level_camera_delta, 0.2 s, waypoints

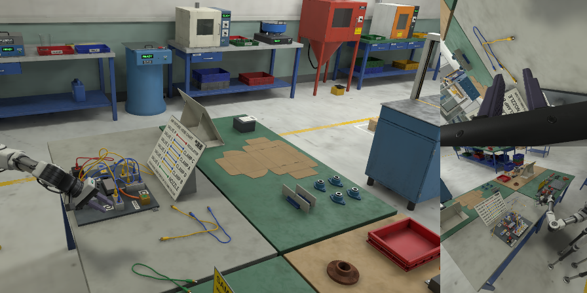R -373 807 1158, 68 69 25, -69 72 -10, 27. Base. Camera 1003, 2 43 90, 100 -5 0

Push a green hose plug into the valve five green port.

R529502481512515503497 B500500500
